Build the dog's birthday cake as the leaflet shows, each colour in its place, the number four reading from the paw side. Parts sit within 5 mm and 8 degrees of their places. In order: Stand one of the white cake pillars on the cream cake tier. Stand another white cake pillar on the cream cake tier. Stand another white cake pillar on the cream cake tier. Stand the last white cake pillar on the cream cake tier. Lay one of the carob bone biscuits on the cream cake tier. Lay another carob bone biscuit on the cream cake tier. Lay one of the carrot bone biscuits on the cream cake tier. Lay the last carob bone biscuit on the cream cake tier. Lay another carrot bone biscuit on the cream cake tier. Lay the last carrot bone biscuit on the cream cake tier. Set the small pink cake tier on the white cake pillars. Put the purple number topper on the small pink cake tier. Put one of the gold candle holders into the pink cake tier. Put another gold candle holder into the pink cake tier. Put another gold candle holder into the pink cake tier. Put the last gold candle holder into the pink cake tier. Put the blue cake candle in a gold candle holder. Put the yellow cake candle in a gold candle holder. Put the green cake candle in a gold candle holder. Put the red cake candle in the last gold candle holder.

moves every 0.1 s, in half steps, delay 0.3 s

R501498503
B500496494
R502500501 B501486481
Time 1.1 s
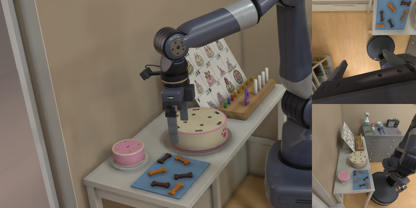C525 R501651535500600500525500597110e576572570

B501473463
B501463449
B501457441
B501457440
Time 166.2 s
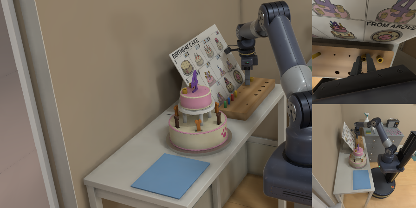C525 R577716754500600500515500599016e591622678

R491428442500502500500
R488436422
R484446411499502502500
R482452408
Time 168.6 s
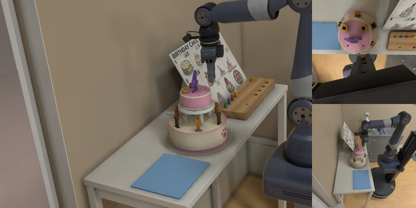C525 R532667655500600501522499597016e601589611

R482510491
R495510497
R500506500
hold
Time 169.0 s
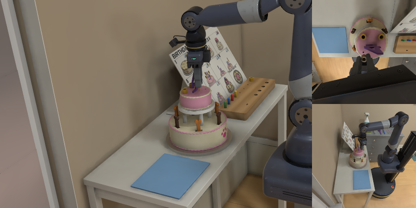C525 R520668647500600500524500597016e595589613

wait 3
R501500503
hold
R501500503
hold
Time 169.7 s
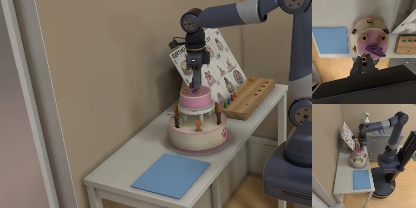C525 R519669646499600500523500597016e595590613

R502500501
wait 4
R500502500
R500506500
R502510501
R502512501
R502516501
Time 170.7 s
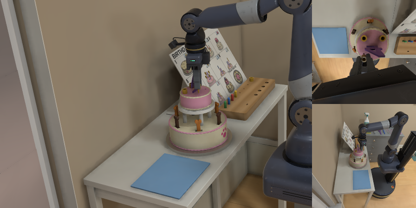C525 R519669647499600500523500597016e594590614

R503520499
R502518501
R500514500
hold
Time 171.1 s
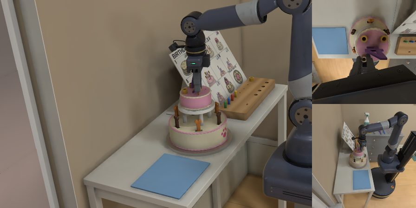C525 R519672647499600500523500597016e594590614

hold
R502500501
hold
R502500501500500500510
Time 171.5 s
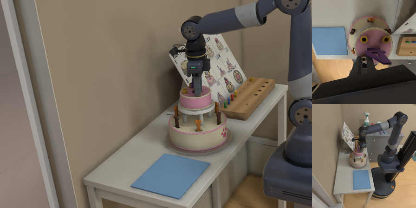C525 R519675647500600500523500597016e593590614

hold
hold
hold
hold
hold
